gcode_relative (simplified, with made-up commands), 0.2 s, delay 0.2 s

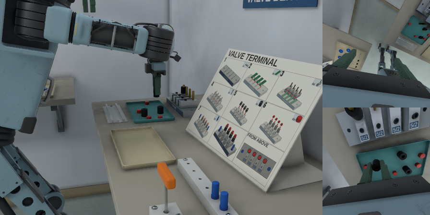R 508 -20 72, 0 0 -100, -20 -98 0, 23. L 330 279 391, 0 0 -100, 0 -100 0, 110. Base. Camera -52 -1196 381, 42 86 -28, 90 -44 -1

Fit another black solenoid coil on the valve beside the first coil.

T1 G91 G1 X34.0 Y-14.8 Z16.2 A0.2 B0.3 C-12.6 S13.8
